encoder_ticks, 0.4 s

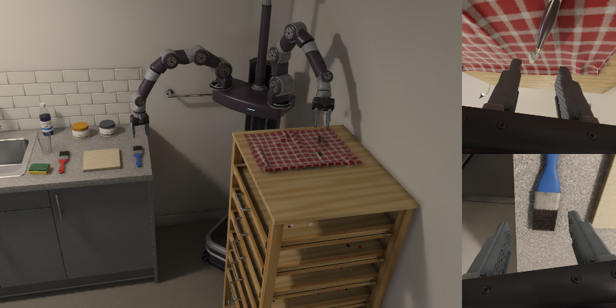R joints 36 57 23 68 -8 32 91, 432 -482 145, -3 -7 -100, 87 -50 1, 68. L joints 69 -15 37 111 66 30 -97, 292 509 463, 60 30 -74, -44 90 1, 42. Torso joints 986. Camera 1979 1026 1334, -74 -43 -52, -53 85 5
2459,2695,2314,2816,1954,2408,3082,68,2836,1876,2469,3309,2795,2394,940,42,986

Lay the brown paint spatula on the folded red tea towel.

2459,2695,2314,2817,1955,2408,3082,68,2755,1961,2226,3277,2415,2477,1415,56,986
